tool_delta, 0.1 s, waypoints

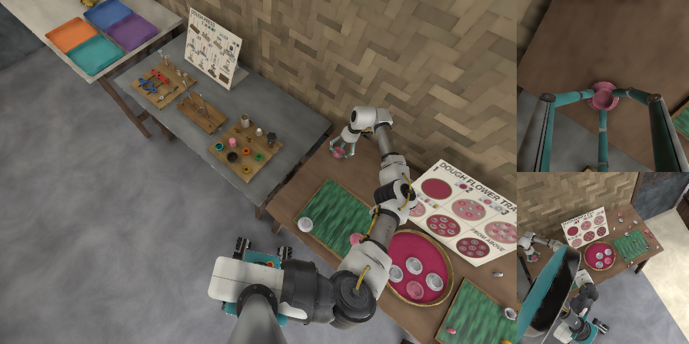R 417 1057 569, 0 100 0, -55 0 -84, 40, tips 0 -26 199, 23 14 199, -22 13 200. Base. Camera 1078, 0 92 39, 100 1 0

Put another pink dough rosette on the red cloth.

R500500471500499500483t500511497i486492495m515491495 B500501500
